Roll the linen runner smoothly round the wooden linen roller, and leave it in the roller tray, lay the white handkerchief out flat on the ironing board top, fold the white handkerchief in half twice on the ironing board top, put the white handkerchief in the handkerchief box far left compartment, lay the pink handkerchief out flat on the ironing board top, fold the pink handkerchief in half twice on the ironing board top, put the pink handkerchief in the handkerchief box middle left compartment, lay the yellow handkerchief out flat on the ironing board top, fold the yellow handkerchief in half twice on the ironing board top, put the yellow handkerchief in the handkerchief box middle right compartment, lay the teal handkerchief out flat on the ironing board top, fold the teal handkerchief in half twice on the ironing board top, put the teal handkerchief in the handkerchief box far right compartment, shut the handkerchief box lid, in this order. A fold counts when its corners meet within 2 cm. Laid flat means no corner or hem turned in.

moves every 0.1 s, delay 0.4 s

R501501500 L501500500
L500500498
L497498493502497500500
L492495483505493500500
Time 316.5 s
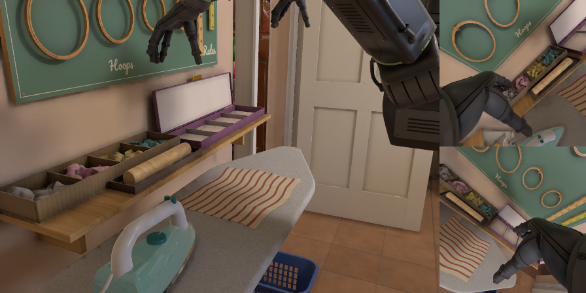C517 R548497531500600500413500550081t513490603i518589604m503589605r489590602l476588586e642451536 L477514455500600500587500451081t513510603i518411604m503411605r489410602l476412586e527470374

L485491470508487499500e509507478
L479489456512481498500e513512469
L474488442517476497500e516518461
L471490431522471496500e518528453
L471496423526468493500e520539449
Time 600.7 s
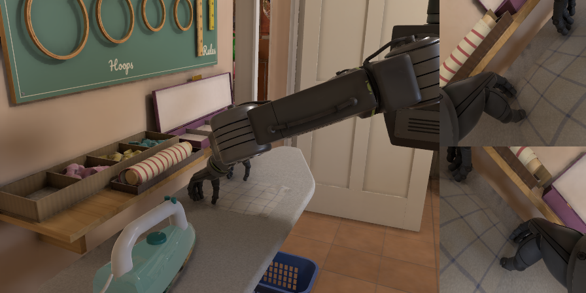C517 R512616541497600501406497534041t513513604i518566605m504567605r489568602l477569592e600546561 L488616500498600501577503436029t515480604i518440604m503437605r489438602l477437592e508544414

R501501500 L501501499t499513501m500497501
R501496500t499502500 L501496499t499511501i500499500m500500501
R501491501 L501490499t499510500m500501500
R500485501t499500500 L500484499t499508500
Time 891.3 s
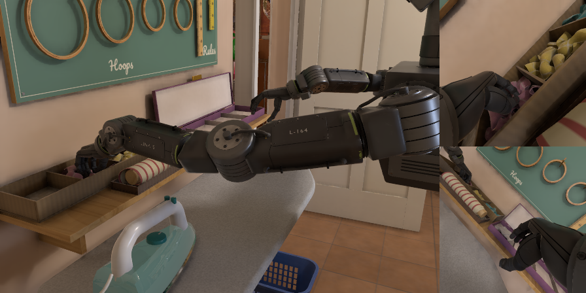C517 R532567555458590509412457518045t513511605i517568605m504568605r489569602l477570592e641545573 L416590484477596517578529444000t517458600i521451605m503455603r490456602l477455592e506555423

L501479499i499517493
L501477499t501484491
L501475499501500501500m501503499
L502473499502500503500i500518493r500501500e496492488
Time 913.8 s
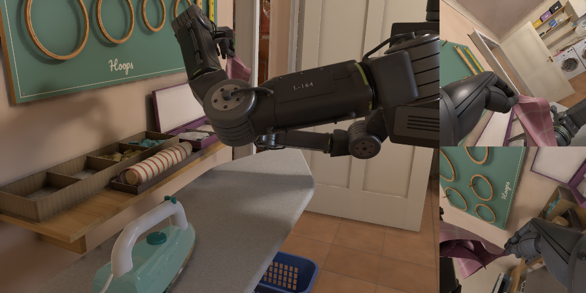C517 R500562520467461414407500536000t511536605i519540605m505542606r489539603l477539592e610580532 L506517514534579551477559423000t515457600i514449606m503457603r490459602l477457592e505535415

R512483517520504492500 L497504494499495500500
R511482515520504492500 L497504495499494501500
R510481513520504492500 L498504495499494501500
R509481512520504492500 L498504494499494501500
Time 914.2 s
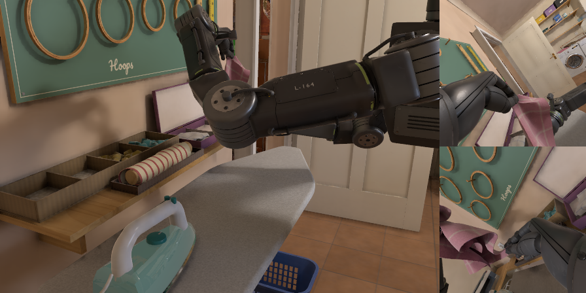C517 R504559525461479410408500540000t512537605i519541605m505542607r489539603l477539592e615575543 L505517513530580552481558421000t515457600i514449606m503457603r490459602l477457592e505535413

R509481511520504492500 L498503494500494501500
R509481510521504492500 L498503493500495500500
R509479509521503493500 L498504493499494500500
R508478508521503495500 L498504493499494500500
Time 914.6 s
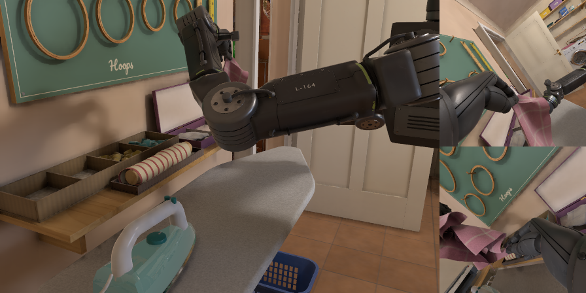C517 R506554530457501410410499543000t512537605i519541605m505543607r489539603l477539592e621564556 L504518512527581553486557419000t516457600i514449606m503457603r490459602l477457592e505535410

R507476508521503496500e504456517 L498505493499494500500
R506474508522504496500e503462513 L498504493499494500500
R506473508522504496500e501467510 L498505494499494500500
R506473508522504496500 L499505494499494500500
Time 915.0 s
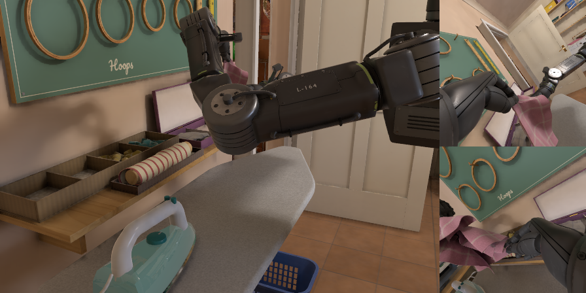C517 R509549533454524415412496547000t512538605i519541605m505543607r489539603l477539592e624548567 L503519510523581554491557418000t516457600i514449606m503457603r490459602l477457592e505535406

R506473507522504496500 L499505493499494501500
R505473505522503496500 L499504492499494501500
R504473503522504496500 L499504492499493500500
R504473501522504496500 L498504491499493500500e500496486
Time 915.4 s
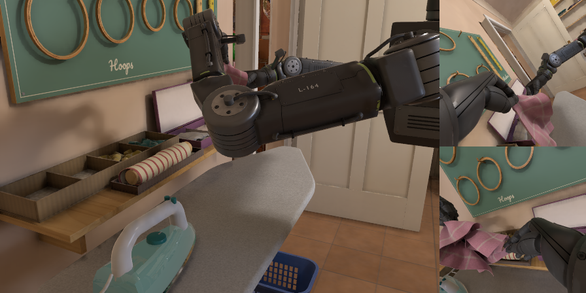C517 R510542536453544424413490548000t512538605i519541605m505543607r489539603l477539592e625536571 L502521508520582554496556417000t516457600i513449606m504457603r490459602l477457592e505535403

R503475500522504496500 L497504491499493500500
R503477499522504496500 L496502490499493500500t500484491m500503499
R501478498521503497500 L496501487498493500500t499491496i503515495m500500499r499497500l500497500
R501478496519503499500 L495500484498492499500t498504501i504508497m500497501r499494500l499495500
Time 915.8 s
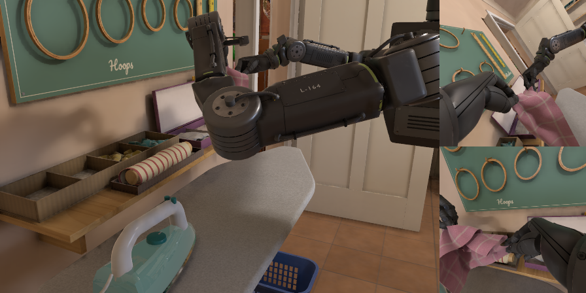C517 R512535539452563438414482548000t512538605i519541605m505543607r489539603l477539592e624529573 L501522506515582555501555416000t516457600i513449606m504457603r490459602l477457592e505535400

R500479494518502500500 L493500481497491498500t497518504i504497499m500488502r500488500l500487500
R499480493518502501500 L492500478497490498500t495515504i502502499m500494503r500494500l500494500
R498483493518502501500 L491501476497489498500t496518503i501495500m500492502r500492500l500493500
R498486493517502501500 L492501474497489497500t498514500i500490500m500490500r500490500l500491500
